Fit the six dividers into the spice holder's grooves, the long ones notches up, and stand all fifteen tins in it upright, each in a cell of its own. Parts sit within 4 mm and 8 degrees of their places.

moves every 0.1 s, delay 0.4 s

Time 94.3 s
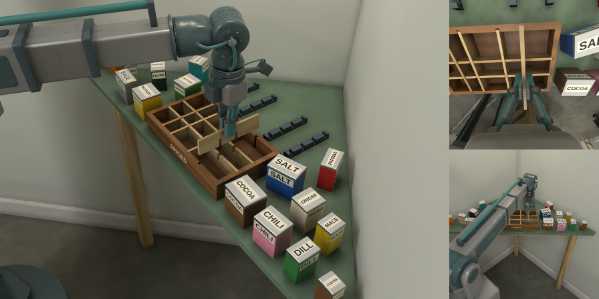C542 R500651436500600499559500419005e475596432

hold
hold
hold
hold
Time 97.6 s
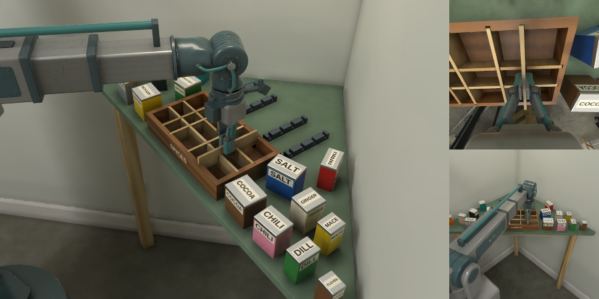C542 R500662436500600500559500419005e475605432

R501506499
hold
hold
hold
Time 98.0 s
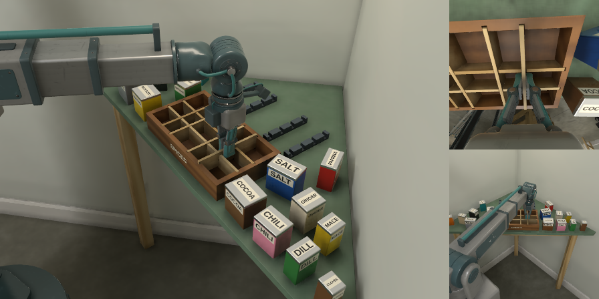C542 R500665436500600500559500419005e475608432

hold
hold
hold
R500501500499500500518
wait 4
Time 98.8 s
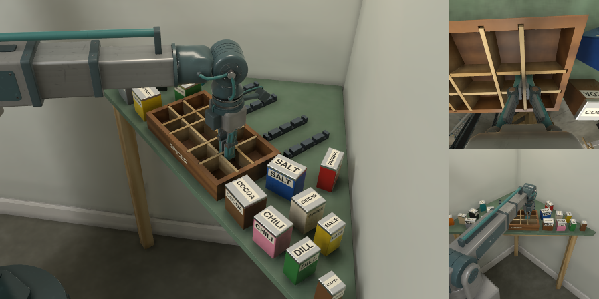C542 R500666436500600500559500419005e475608432

hold
hold
hold
R500497500
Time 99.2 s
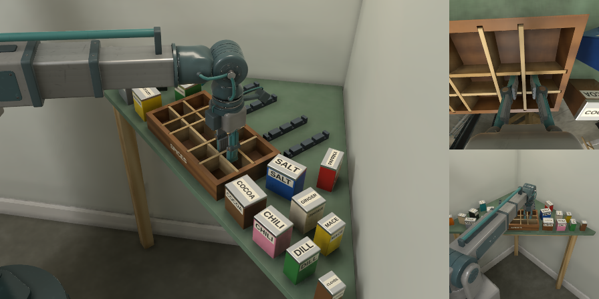C542 R500666436500600499559499419024e475609432

R500494500
R499487500
R499482500
R499478501
R500478501
R501482502
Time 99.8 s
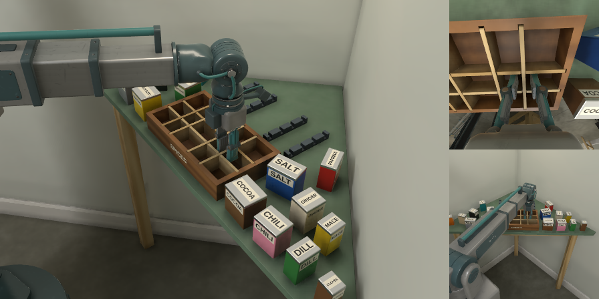C542 R500665436500600499559499419024e475608432

R501488501
R501493501
hold
hold
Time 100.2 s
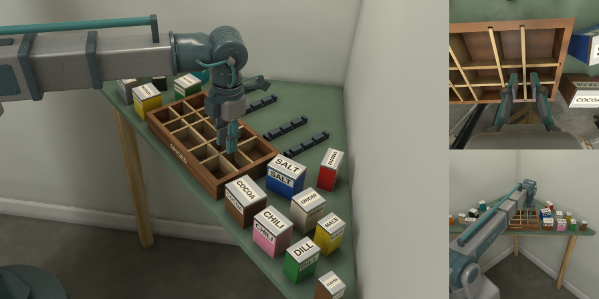C542 R500658436500600499559499419024e475601432

hold
hold
R500497500500500500540
R500492500500500500540
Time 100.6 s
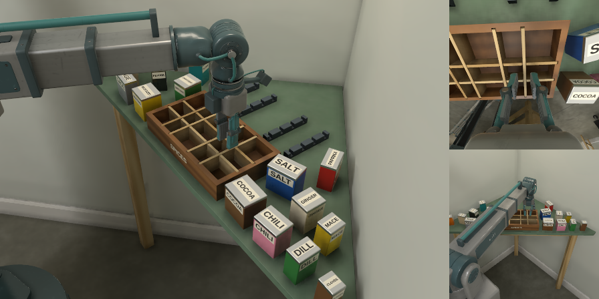C542 R500656436500600499559499419024e475600432

R501483498500500500540
R502477494500500500540
R508478480500499500535
R514483464
R519491450
R521497443500498500500
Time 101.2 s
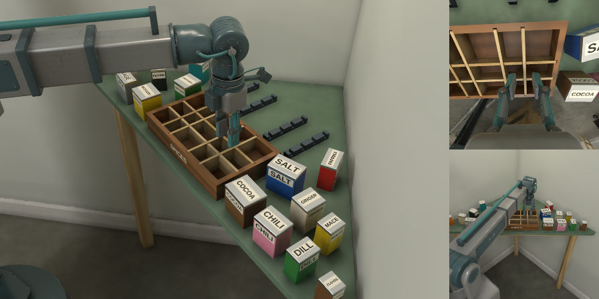C542 R500654436500600499559499419037e475598432

R521500441500497500500
R521501440500497500500
R522502439500497500500
R523502439
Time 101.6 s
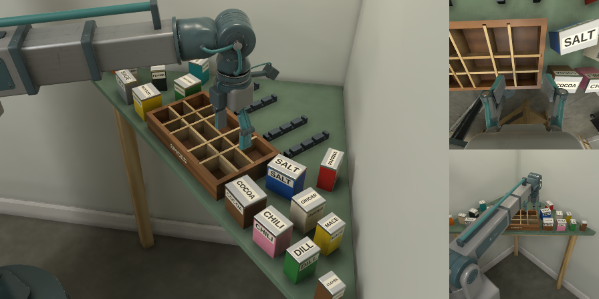C542 R504648427500600499559500420072e479593425

R523502440500498500500
R522501442500498500500
R520500448
R517501456499498500500
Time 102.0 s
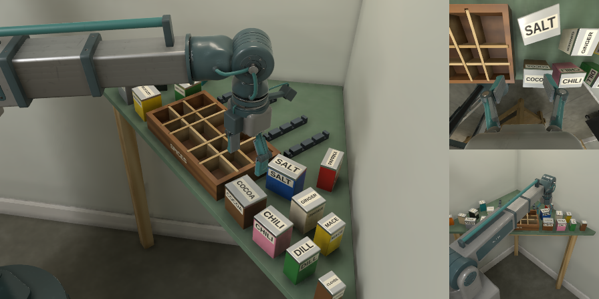C542 R511648408500600500562500422072e486593408

R512507468
R507513479
R503515490
R501513496
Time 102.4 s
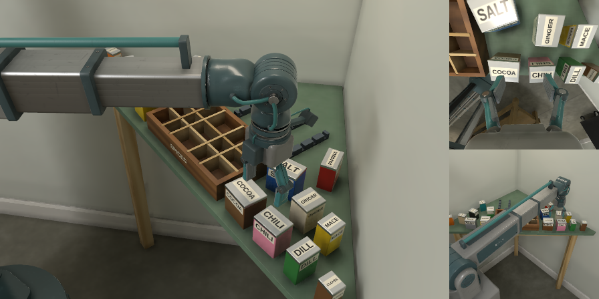C542 R519648387499600500564501423072e495593388

R500508499
hold
hold
hold
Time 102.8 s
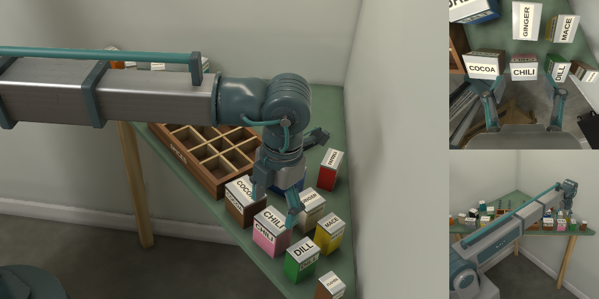C542 R521651380499600500565500424072e497596384

hold
hold
hold
R501502501
R501505502500501500500
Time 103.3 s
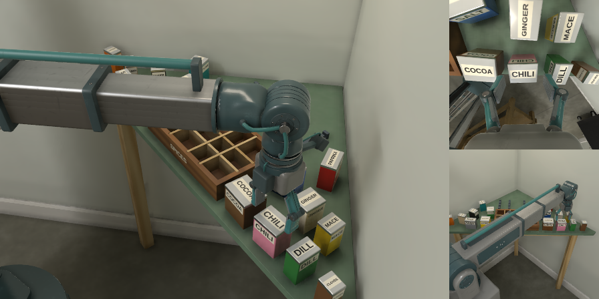C542 R521653380500600499565500424072e497598384

R501510503
R500514504
R500517503
R499517502
R500514500
R500511500
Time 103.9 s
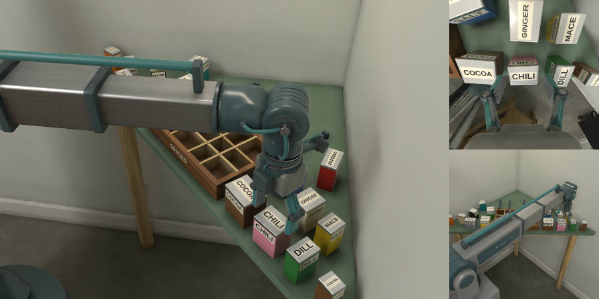C542 R521655381500600499564500423072e497599384

hold
R500503500
hold
hold
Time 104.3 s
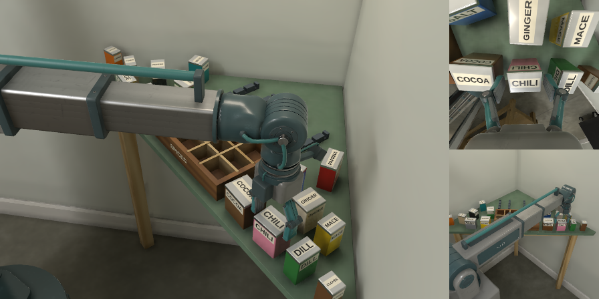C542 R521660381500600499564500423072e497603385

R500500500500500500460
R500500500500500500460
R500500500500500500460
R500500500500500500460
R500500500500500500490
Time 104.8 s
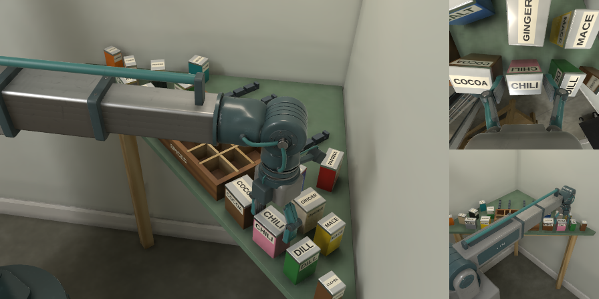C542 R521662381500600499564500423071e497605385

R500500500500500500490
R500500500500500500490
hold
hold
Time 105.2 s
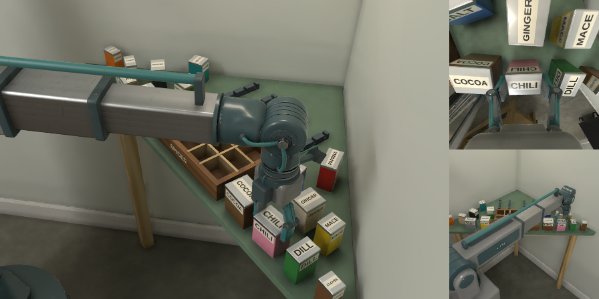C542 R521662381500600499564500423059e497605385

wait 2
R500497500
R501492501
R501483500
R500474500
R499464500
R499456500
R498451503
